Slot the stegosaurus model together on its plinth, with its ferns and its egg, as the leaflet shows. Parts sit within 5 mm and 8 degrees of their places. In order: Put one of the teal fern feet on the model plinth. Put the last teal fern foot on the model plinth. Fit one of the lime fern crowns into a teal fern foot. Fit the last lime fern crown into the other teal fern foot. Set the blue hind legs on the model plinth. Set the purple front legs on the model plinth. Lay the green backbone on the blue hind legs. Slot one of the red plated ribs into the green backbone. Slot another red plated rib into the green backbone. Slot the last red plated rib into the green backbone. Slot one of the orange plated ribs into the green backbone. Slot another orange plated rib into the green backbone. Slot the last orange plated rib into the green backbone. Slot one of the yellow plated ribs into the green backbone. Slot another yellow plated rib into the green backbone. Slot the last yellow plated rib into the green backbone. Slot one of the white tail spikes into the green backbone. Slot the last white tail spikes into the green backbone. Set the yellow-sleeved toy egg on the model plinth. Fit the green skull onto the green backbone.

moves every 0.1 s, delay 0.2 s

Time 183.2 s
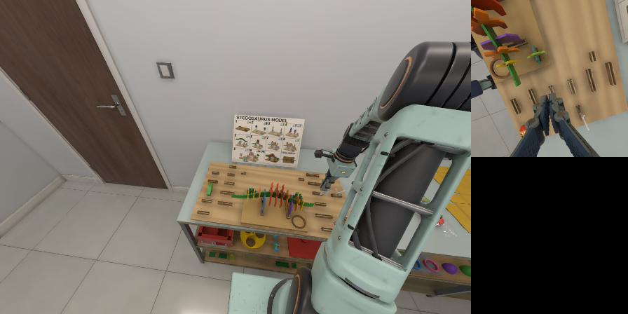C543 R595638354501600501527499596003e557514295

R460469501500519501500
R458473501500519501500
R458477501499518501500
R457480502499518501500
R456482502500518501500
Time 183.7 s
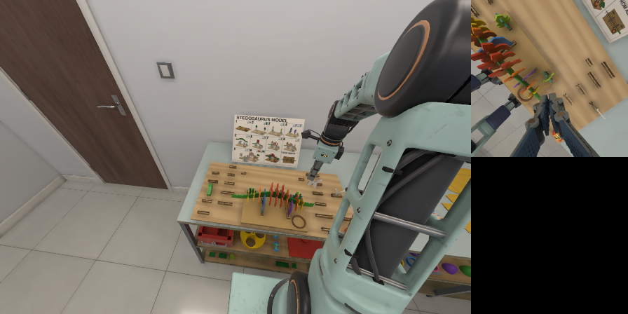C543 R574622354501600500558499582003e544507284

R456485501500518501500
R455488501500518501500
R455491501499518501500
R455493501499519501500
R455495502500519501500
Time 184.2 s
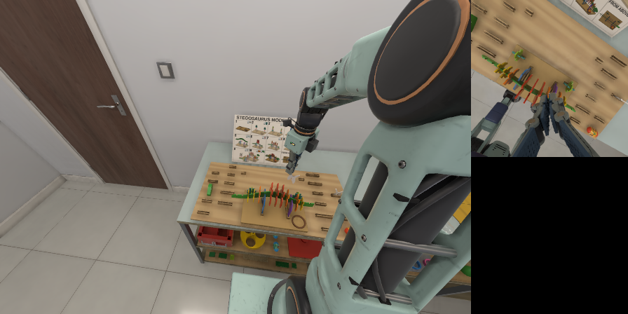C543 R550614355501600500582500558003e538505278

R456497502500518501500
R457500501500518501500
R457504501500518501500
R457508501500518500500
R460511501500518500500
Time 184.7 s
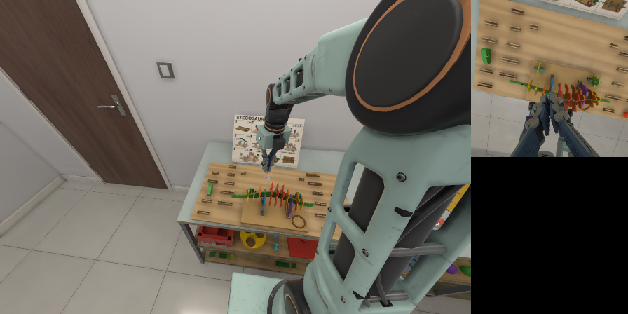C543 R526614355500600499596500526003e532505278

R461517501500518501500
R464522501500518502500
R468531501500517501500
R474536501500514501500e482510519
R483537500501509501500
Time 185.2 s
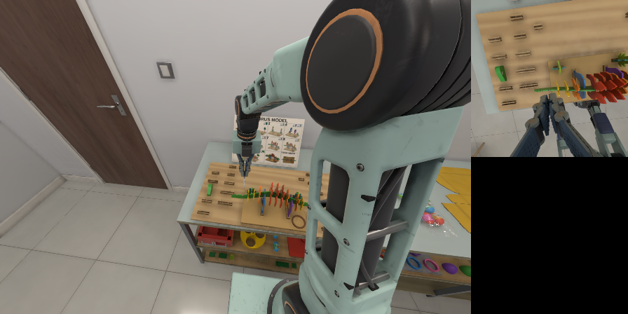C543 R506624356500600499600499493003e525508285

R492533500
R498523500
R500514500
R500507499
hold
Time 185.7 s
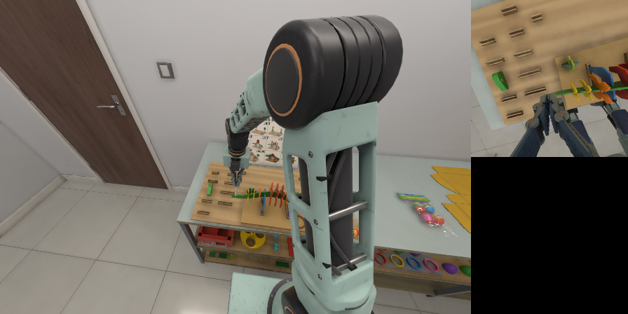C543 R501639356500600499599500485003e520512292

hold
hold
R501500501
R502501501499500499500
R503503500
R502504500
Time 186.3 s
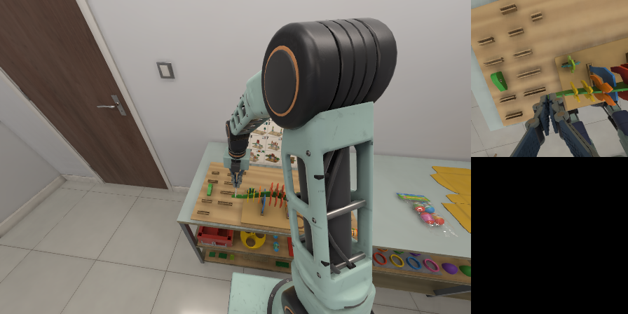C543 R502640356500600499599500485003e520513293

R502504500
R501504500
R500505500
R499505500
R499505500
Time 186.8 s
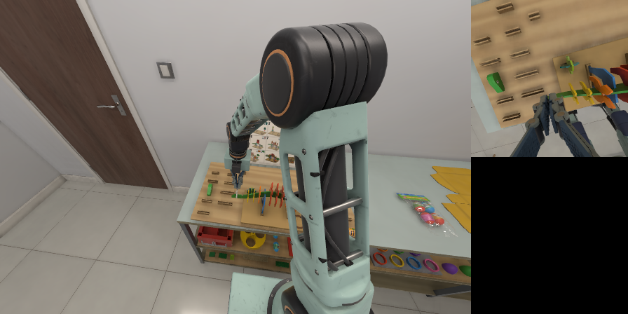C543 R502642356500600499599499485003e519513295

R500505500
R500505500
R500505500
R500505500
R500504500
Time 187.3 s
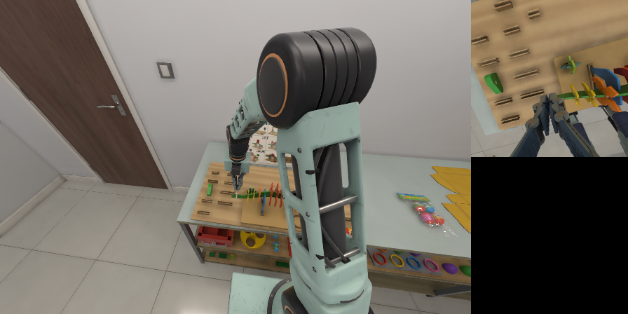C543 R502645356500600499599499485003e519514296

R500504500
R500505500
R500505500
R500505500
R500504500
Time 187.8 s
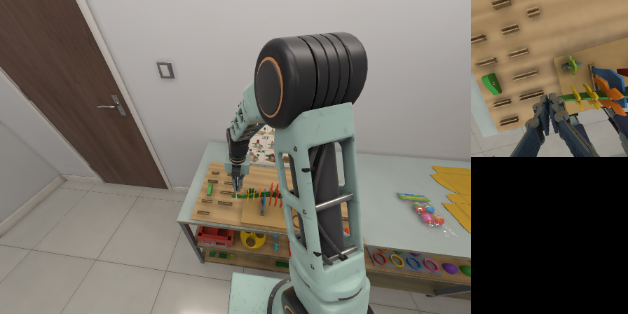C543 R502648356501600498599499485003e518515298

hold
hold
hold
R500500500500499500514
R500500500500499500503
R500496500
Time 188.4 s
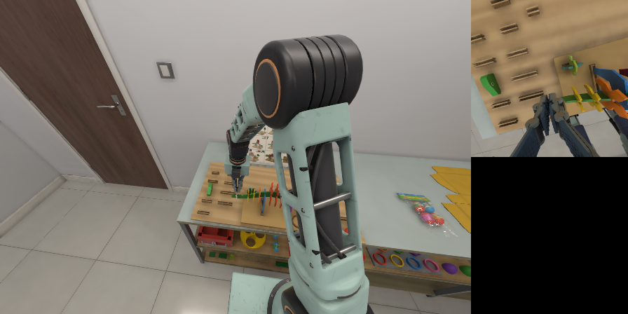C543 R502649356500600499599499486003e518516298

R500489500
R501479500
R503468500
R511463501500497499514
R523465502500491499500
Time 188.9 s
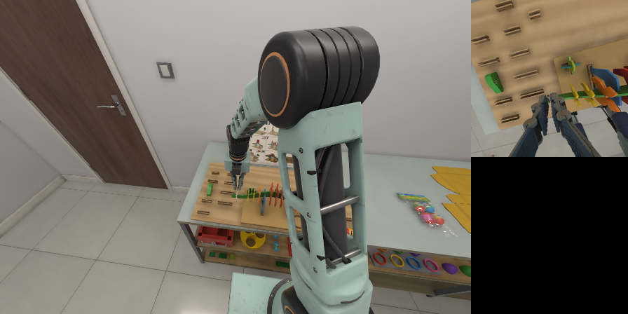C543 R503640356500600499599499486008e520512293

R533473502500487500500
R541479503500484500500
R547486504500482500500
R550493504499481499500
R553497504499481499500
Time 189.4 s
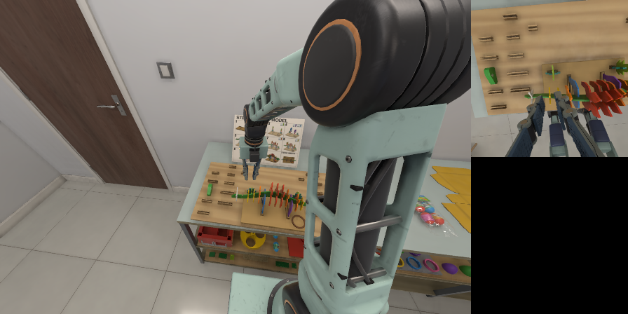C543 R521626358500600500599500511022e530508285

R553499505500481499500
R554502504500482499500
R554504504500482499500
R555506505500482499500
R554507505501482500500
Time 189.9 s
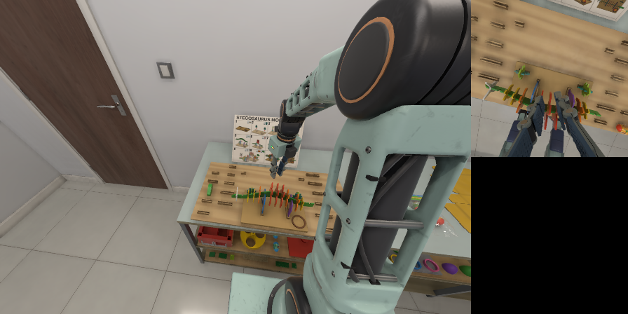C543 R550626360501600499590500545022e538508287

R554509504500482500500
R553510504500483499500
R554512504500483499500
R553512504501482499500
R552514504501482499500
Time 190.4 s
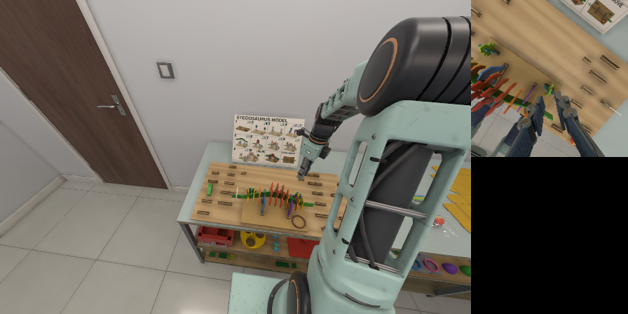C543 R579631362500600499570501571022e551513295

R551515504500483499500
R551516504500483499500
R552517504501482499500
R549519503501481499500
R547521503500481499500
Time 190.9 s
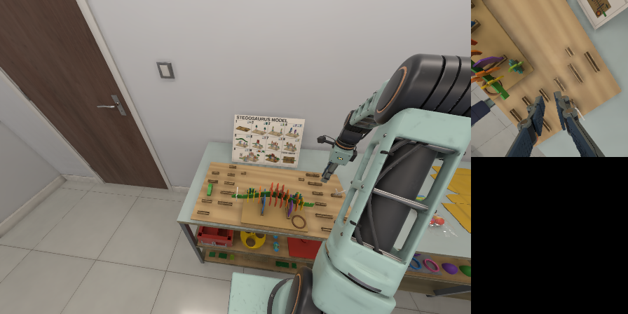C543 R607639364500600500543500590022e567523302

R541521504500483499500e526524510
R533520503501486499500e521521508
R524518502501490499500
R513514501
R505509501
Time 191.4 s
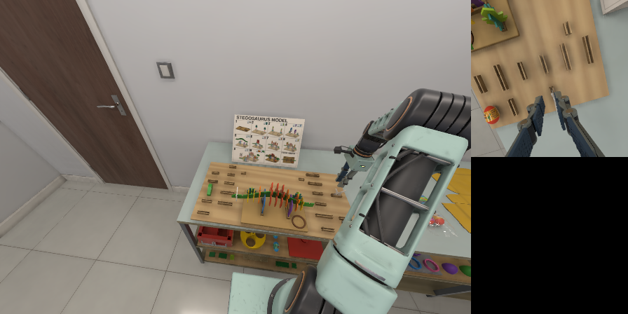C543 R627650366500600500515500599022e581535306

hold
R500501500500500500500
hold
hold
R500504500
R500509500
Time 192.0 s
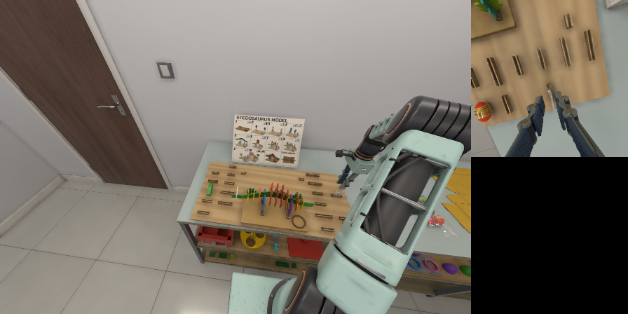C543 R629653366500600500514500599022e582537307

R500516500
R499520500
R500519500
R500517500
R500511500
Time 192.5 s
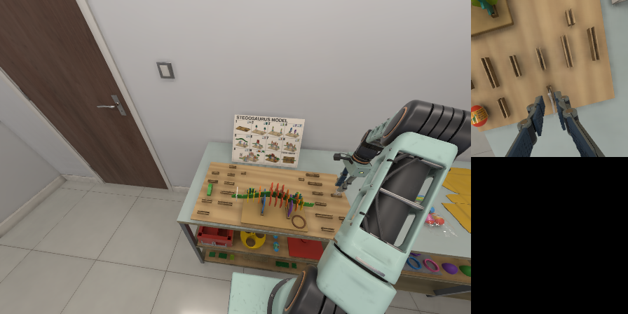C543 R628660366500600500514500599022e584541309

R500507500
hold
R500501500
R500500500500500500478
hold
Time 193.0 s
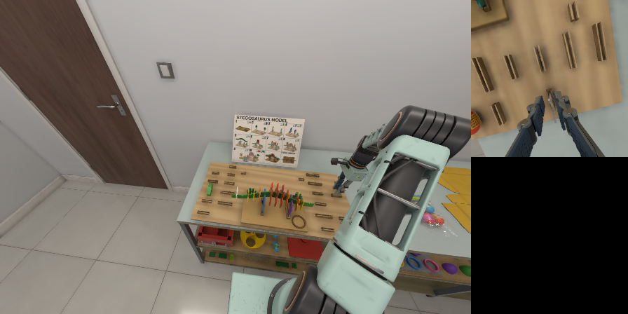C543 R628665366500600500514500599022e585542310

hold
hold
hold
hold
R500499500
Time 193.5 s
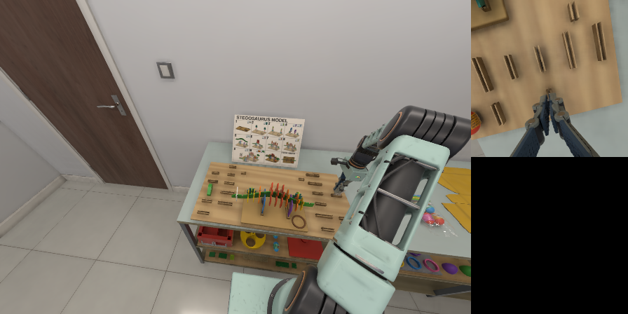C543 R628665366500600500514500599003e585542310

R500493500
R499485500
R497474499
R493466499500501500500
R482462499500507500500
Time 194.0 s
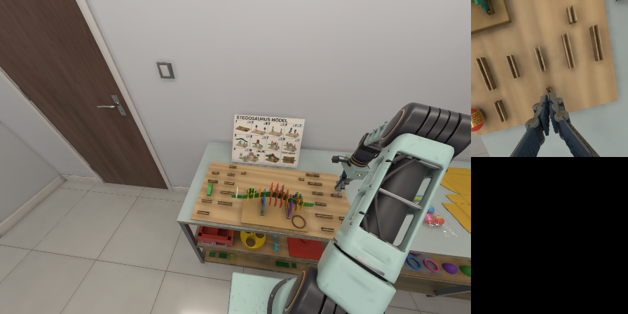C543 R628658366500600500514500599003e583539308

R470462498500513500500
R462464497500517500500
R459467496499518501500
R455470496499518501500
R453472496499518501500
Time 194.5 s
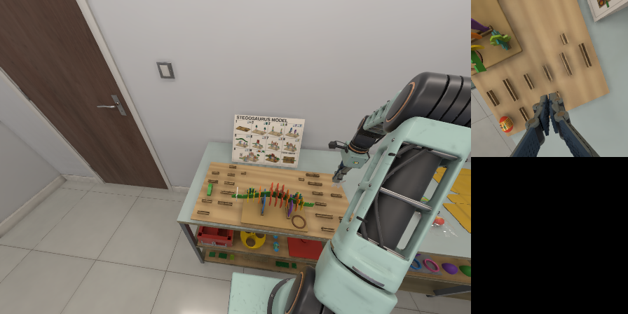C543 R612639364501600501537499593003e569523302

R453475496499517501500
R452476496500517501500
R452478495500517501500
R451479495500517501500
R449481496499518501500
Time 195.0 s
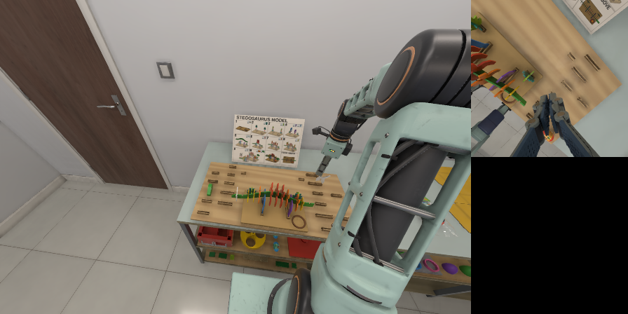C543 R586625362501600501565499576003e553512292

R448482496499518501500
R448484496499518501500
R449487496500518501500
R448489496500518501500
R447492495500518501500
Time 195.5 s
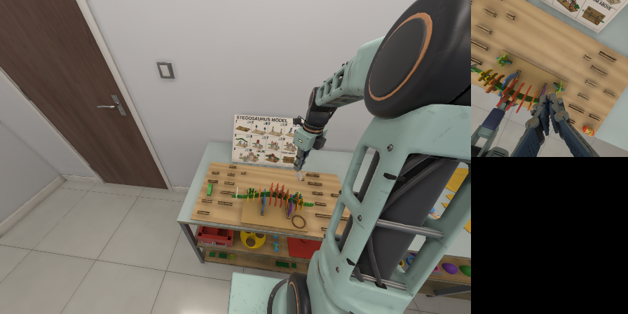C543 R559616360501600500587499550003e541507283

R449495495500518501500
R450498495499518501500
R451502496500518501500
R451507497500519501500
R455515496500519501500
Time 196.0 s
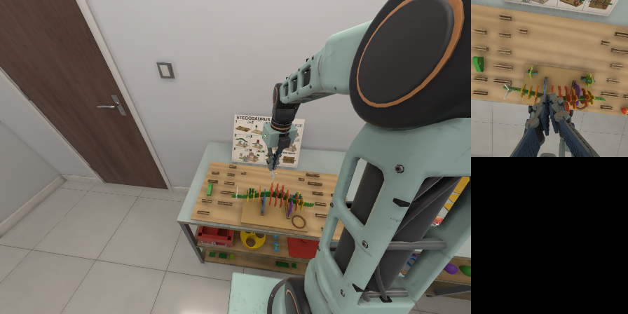C543 R531614357501600500598499518003e534505279

R459523496500518501500
R466532497500515501500
R474539498500512501500
R484539499500507501500
R493533499
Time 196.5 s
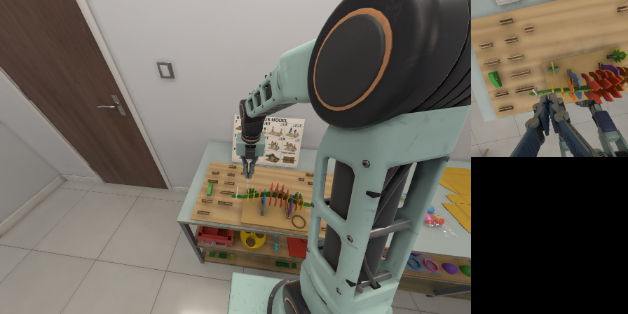C543 R511628356501600499599499487003e528508286

R498524499
R499516500
R500507500
hold
hold
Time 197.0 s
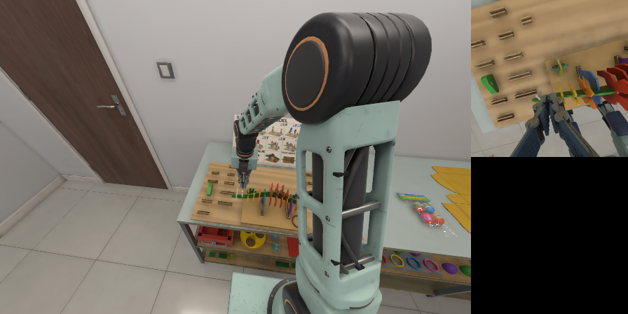C543 R509640355501600499599499486003e526511293

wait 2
R500501500
R500502500
R500503500
R500504500500499500500
R500505500e495502502
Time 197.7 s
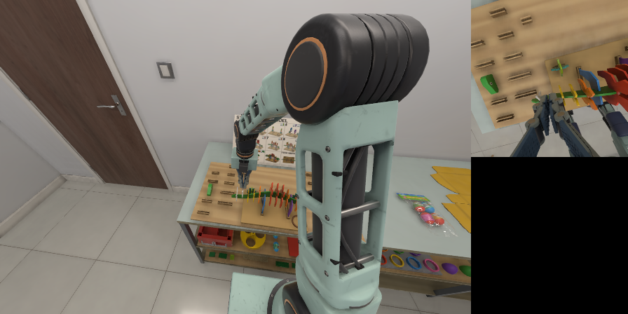C543 R509640355501600499599499486003e526512293

R500505500
R499505500
R500505500
R500506500
R500506500
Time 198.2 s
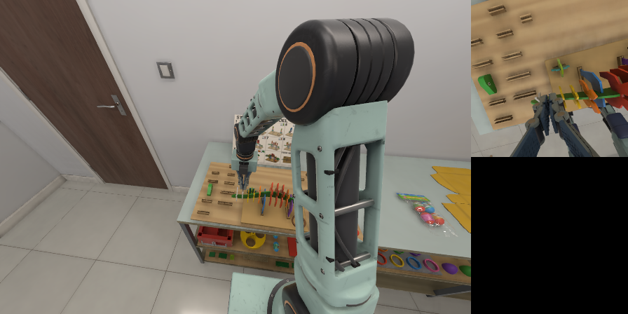C543 R509643355501600499599499487003e524512294

R500506500
R500505500
R500505500
R500505500
R500506500
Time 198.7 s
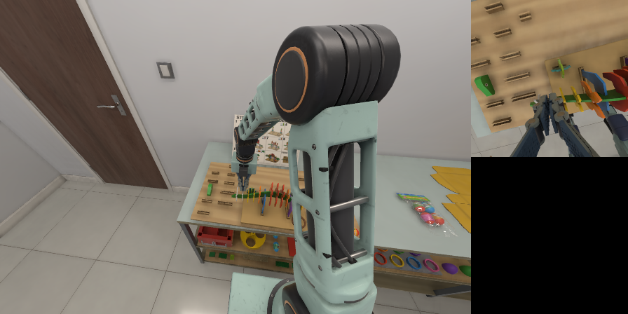C543 R509646355501600499599499487003e524514296

R500506500
hold
hold
hold
R500500500500500500514
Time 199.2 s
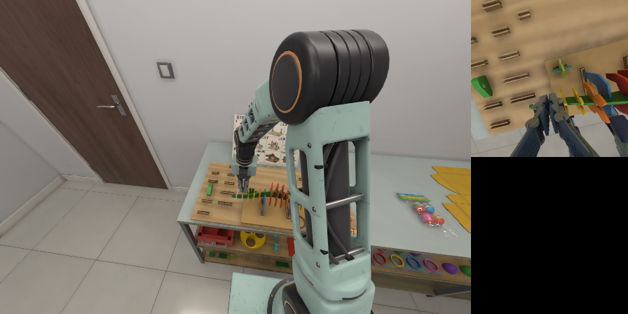C543 R509648355501600499599499487003e523514297

R500500500500500500503
R500496500
R500490500
R500479500
R500468499
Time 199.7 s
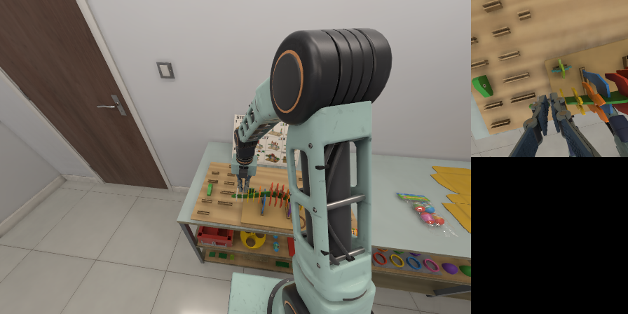C543 R509646355501600499599499487008e524514296

R503464498500501500500
R507466498499503500500
R512474497499508500500
R515481496500513500500
R517486495500517500540
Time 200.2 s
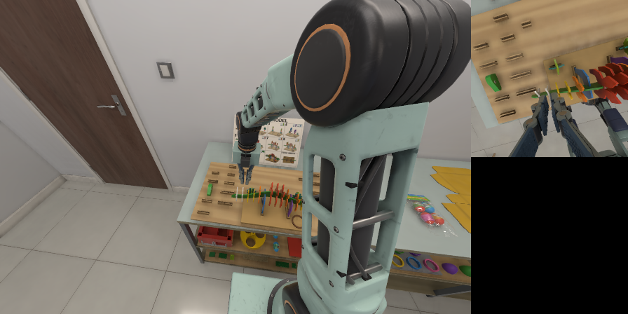C543 R511629354500600499598500481008e527508286

R518490495499518500540
R520492494499519500540
R521493494500518500540
R522494493500518500539
R522496493500518500500
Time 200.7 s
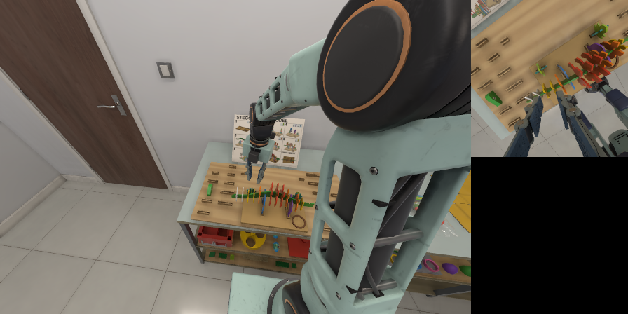C543 R522624351500600499587500450043e530505279

R523497493500518500500
R523498493500518500500
R523499493500518500500
R524500493500518499500
R525501493500518499500
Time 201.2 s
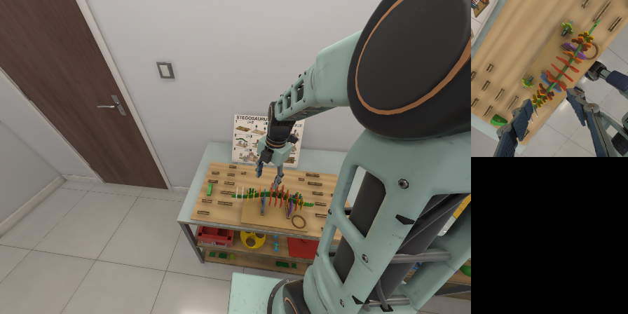C543 R534622347499600499564500423068e533504274

R525501493500518500500
R524502492499518500500
R525503492499518500500
R525503493500518500500
R526504493500518500500
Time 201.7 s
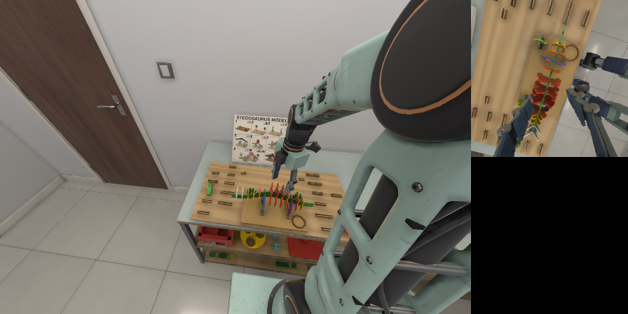C543 R547623343499600499535499406068e536503273

R525504492500517499500
R526505492500518499500
R526505492500518500500
R526505492500518500500
R527506492500518499500
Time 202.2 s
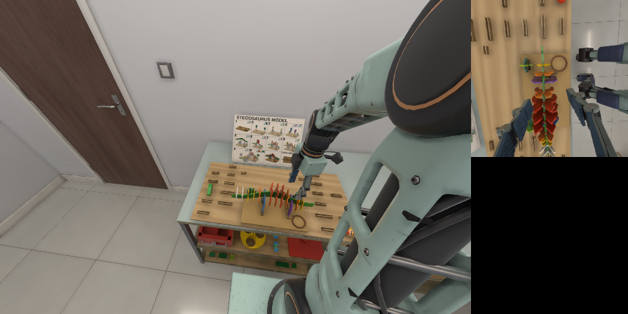C543 R561625339499600500502500400068e538503273

R526506492500518499500
R526507492500518500500
R526507492500518500500
R526507492500518500500
R525507492500518499500
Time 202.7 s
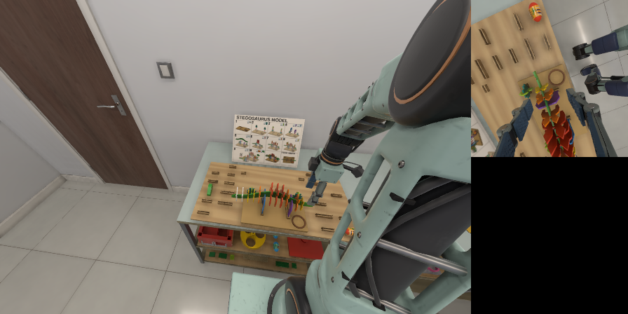C543 R575629335499600500468499405068e540504276

R526508492500518499500
R526509492500518500500
R526509492500518500500
R526509492500518499500
R525509493500518499500
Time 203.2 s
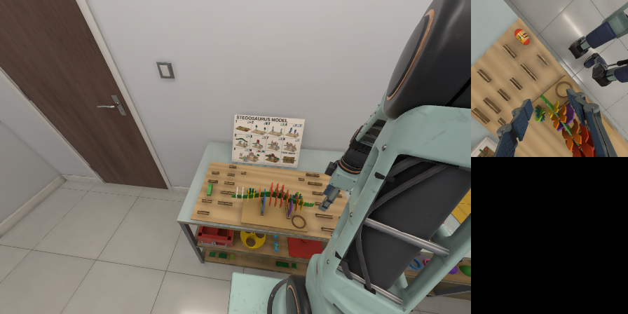C543 R589633330499600500438499422068e544506282

R524510493500518500500
R525510492500518500500
R524510493500518499500
R523511493500518499500
R523512492500518499500
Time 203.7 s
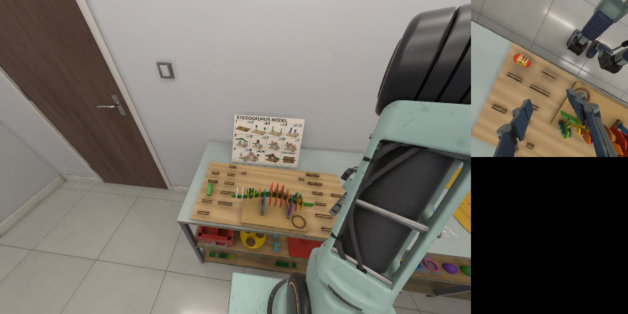C543 R602639326499600500415499447068e549510289

R523511492500518500500
R523512493500518500500
R522513494500518499500
R521513494500518499500
R519513494501518500500
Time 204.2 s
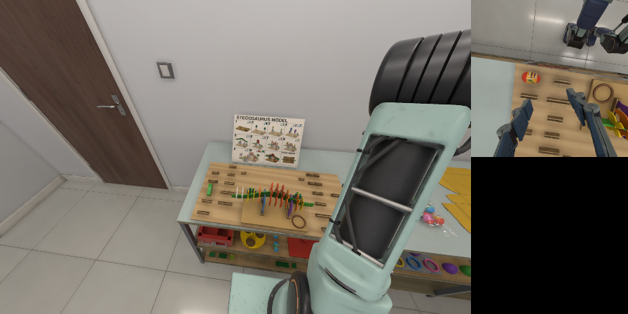C543 R614645323499600500402499479068e555516297

R518514494501518500500
R516515494500516499500
R515517496500513499500
R512517497500509499500
R507515497500504500500
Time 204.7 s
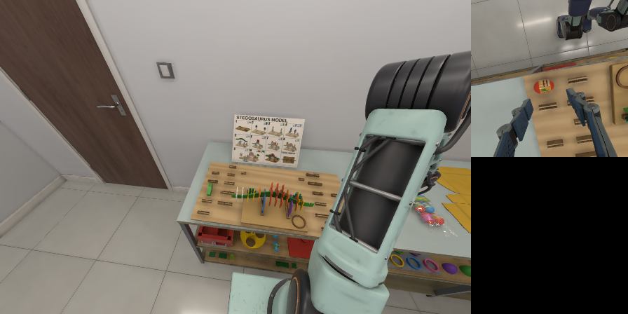C543 R624653320500600500400500510068e562522304

R503509499
R501503500
hold
hold
R500505500
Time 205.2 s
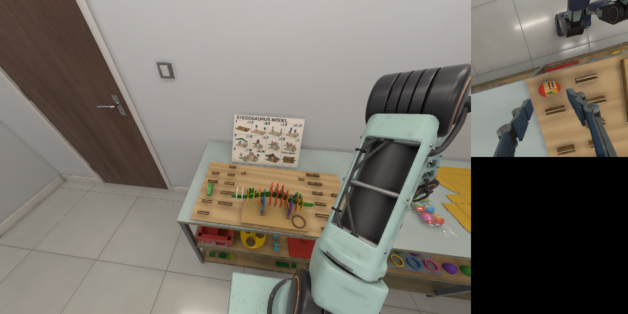C543 R626658319500600500401500514068e565525306

R500512501
R499519501500501500500
R499523501
R500522500
R500519501
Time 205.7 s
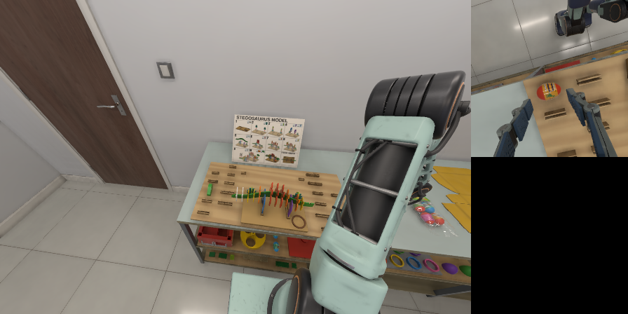C543 R625665319500600500401500514068e568529309

R500514500
R500508500
R500504500
hold
hold
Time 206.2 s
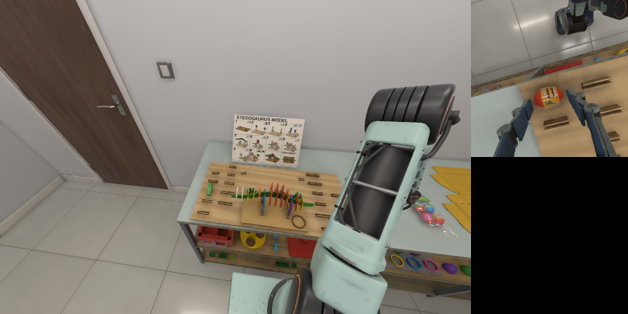C543 R625671319500600500401500514068e572532311

R500499500500500500482
hold
hold
hold
hold
hold
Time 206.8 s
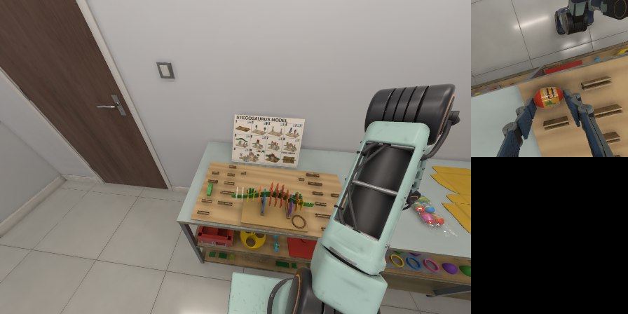C543 R625671319500600500401500514055e572532310

R500499500
R500493500
R500486500
R498480500
R497478500500499500500
R495482500500493500500
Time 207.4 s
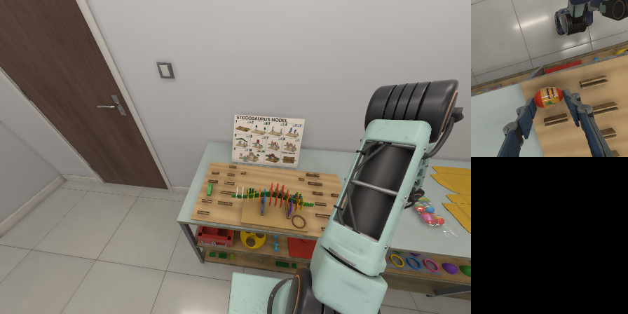C543 R625666320500600500401500514055e569529309

R493489501500486500500
R492493501499482500500
R492494502499482500500
R491494502500482500500
R490494501500481501500
